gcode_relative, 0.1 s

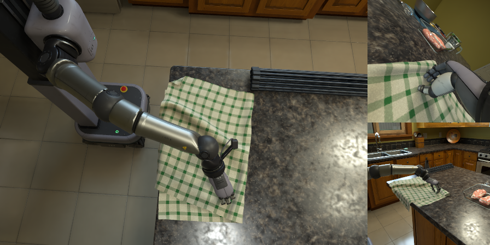R 649 -512 930, 19 -7 -98, 39 -91 14, 20, tips 13 23 105, 18 55 105, 3 55 105, -10 55 102. Camera 519 -581 1767, -2 32 -95, 100 7 0

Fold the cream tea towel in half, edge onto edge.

G91 G1 X0.0 Y0.0 Z0.0 A0.0 B0.0 C0.0 S18.9
